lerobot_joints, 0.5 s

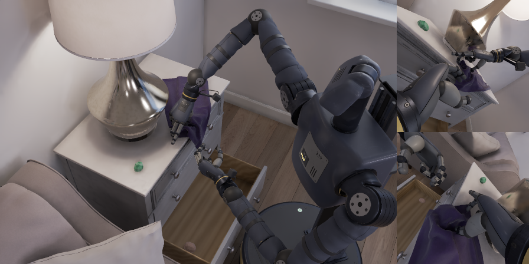R joints -4 107 -25 112 -61 26 134, 424 -431 754, 4 -13 -99, 73 68 -6, 78, tips 13 21 125, 26 140 101, 4 89 123, -10 40 66, -22 39 59. L joints 34 2 -80 84 35 3 84, 347 -302 750, -41 -91 -3, -91 41 -7, 44, tips 15 -17 124, 24 -77 125, 6 -76 125, -10 -41 66, -22 -39 60. Torso joints 532. Camera 692 661 2007, -19 -63 -75, -96 28 1
{"right_j1.pos": -4.5, "right_j2.pos": 107.4, "right_j3.pos": -24.7, "right_j4.pos": 111.6, "right_j5.pos": -61.1, "right_j6.pos": 25.7, "right_j7.pos": 134.1, "right_grip.pos": 82, "right_thumb_x.pos": 13.1, "right_thumb_y.pos": 21.3, "right_thumb_z.pos": 125.1, "right_index_x.pos": 25.6, "right_index_y.pos": 140.1, "right_index_z.pos": 101.3, "right_middle_x.pos": 3.7, "right_middle_y.pos": 89.0, "right_middle_z.pos": 122.6, "right_ring_x.pos": -9.8, "right_ring_y.pos": 39.8, "right_ring_z.pos": 66.2, "right_little_x.pos": -21.6, "right_little_y.pos": 38.9, "right_little_z.pos": 59.4, "left_j1.pos": 33.5, "left_j2.pos": 2.1, "left_j3.pos": -80.4, "left_j4.pos": 83.8, "left_j5.pos": 35.5, "left_j6.pos": 2.7, "left_j7.pos": 83.7, "left_grip.pos": 46, "left_thumb_x.pos": 15.0, "left_thumb_y.pos": -17.1, "left_thumb_z.pos": 124.3, "left_index_x.pos": 23.8, "left_index_y.pos": -76.6, "left_index_z.pos": 125.4, "left_middle_x.pos": 6.4, "left_middle_y.pos": -76.4, "left_middle_z.pos": 125.3, "left_ring_x.pos": -9.8, "left_ring_y.pos": -40.6, "left_ring_z.pos": 65.7, "left_little_x.pos": -21.5, "left_little_y.pos": -39.2, "left_little_z.pos": 59.8, "t1.pos": 532.2}

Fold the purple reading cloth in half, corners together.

{"right_j1.pos": -5.2, "right_j2.pos": 106.6, "right_j3.pos": -24.3, "right_j4.pos": 111.1, "right_j5.pos": -61.4, "right_j6.pos": 25.9, "right_j7.pos": 134.0, "right_grip.pos": 81, "right_thumb_x.pos": 13.7, "right_thumb_y.pos": 19.6, "right_thumb_z.pos": 125.4, "right_index_x.pos": 25.7, "right_index_y.pos": 140.6, "right_index_z.pos": 101.0, "right_middle_x.pos": 5.5, "right_middle_y.pos": 85.7, "right_middle_z.pos": 125.9, "right_ring_x.pos": -9.8, "right_ring_y.pos": 39.7, "right_ring_z.pos": 66.2, "right_little_x.pos": -21.2, "right_little_y.pos": 39.0, "right_little_z.pos": 59.0, "left_j1.pos": 33.6, "left_j2.pos": 2.0, "left_j3.pos": -80.5, "left_j4.pos": 83.5, "left_j5.pos": 35.5, "left_j6.pos": 2.7, "left_j7.pos": 83.8, "left_grip.pos": 46, "left_thumb_x.pos": 14.6, "left_thumb_y.pos": -16.4, "left_thumb_z.pos": 124.2, "left_index_x.pos": 23.9, "left_index_y.pos": -76.6, "left_index_z.pos": 125.4, "left_middle_x.pos": 6.6, "left_middle_y.pos": -76.6, "left_middle_z.pos": 125.4, "left_ring_x.pos": -9.9, "left_ring_y.pos": -40.1, "left_ring_z.pos": 66.1, "left_little_x.pos": -21.8, "left_little_y.pos": -39.5, "left_little_z.pos": 59.3, "t1.pos": 531.9}
